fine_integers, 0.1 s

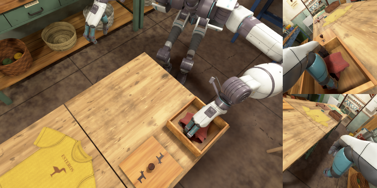R 681 -340 162, 0 0 -100, 98 -22 0, 60, tips 21 18 153, 30 98 155, 6 98 154. L 858 289 32, 2 -1 -100, -93 38 -2, 102, tips 21 3 153, 30 -119 155, 6 -119 154. Camera 1263 168 855, -46 -19 -87, -45 89 4
68142,-33984,16212,-24479,-19649,24,6016,2108,1758,15310,2984,9811,15472,574,9817,15431,85846,28867,3241,-17477,25987,-207,10171,2137,315,15299,3006,-11857,15480,577,-11935,15437

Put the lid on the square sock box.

68141,-33990,16209,-24479,-19647,24,6063,2142,1690,15321,2978,9760,15471,579,9757,15424,85845,28864,3540,-17477,25987,-207,10216,2151,234,15289,3000,-11882,15476,585,-12011,15393
